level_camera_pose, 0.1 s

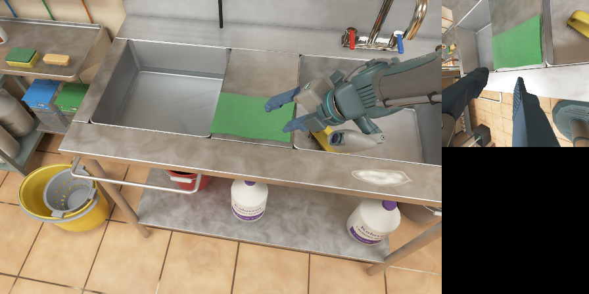R 125 603 435, -45 83 34, 66 56 -50, 50. Camera 1623, -4 85 53, 100 4 0
R531651359455583534566556450050

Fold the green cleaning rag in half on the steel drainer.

R538648348454583532567556451057
